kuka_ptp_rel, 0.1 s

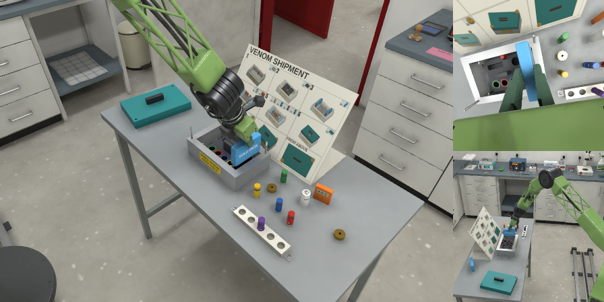R joints 15 55 91 47 21 98, 1010 -191 136, 38 17 -91, 41 -91 0, 21. Torso joints 816. Base. Camera 721 -900 818, 22 70 -68, 95 -31 -1

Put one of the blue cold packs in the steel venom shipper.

PTP_REL {A1 0.02, A2 0.22, A3 -0.01, A4 0.43, A5 -0.12, A6 -0.47}
GRIP(0.3)
